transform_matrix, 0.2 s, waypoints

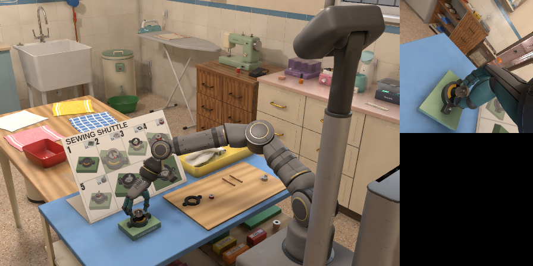R 500 309 67, 1 0 -100, 5 100 0, 35, tips 13 14 105, 17 62 106, 4 62 105. Base. Camera -454 842 833, 70 -58 -41, -64 -77 0
matrix: -0.999 0.045 0.015 0.500 0.045 0.999 -0.001 0.309 -0.015 0.000 -1.000 0.067; gripper: 0.035; thumb: 0.013 0.014 0.105; index: 0.017 0.062 0.106; middle: 0.004 0.062 0.105
base: 0.000 0.000 0.000

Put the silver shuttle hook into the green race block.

matrix: -0.999 0.036 0.002 0.501 0.036 0.999 -0.003 0.309 -0.002 -0.003 -1.000 0.063; gripper: 0.020; thumb: 0.014 0.027 0.103; index: 0.016 0.054 0.104; middle: 0.004 0.058 0.104
